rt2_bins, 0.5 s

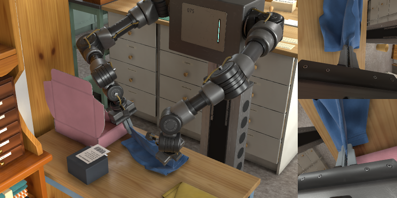R 423 -150 61, -24 21 -95, 94 -21 -29, 3. L 486 114 81, -54 -38 -75, -84 19 51, 3. Base. Camera 1644 979 1109, -67 -57 -47, -64 77 0

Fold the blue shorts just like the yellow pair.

0 134 128 121 125 134 127 255 137 129 114 126 139 128 255 128 128 128
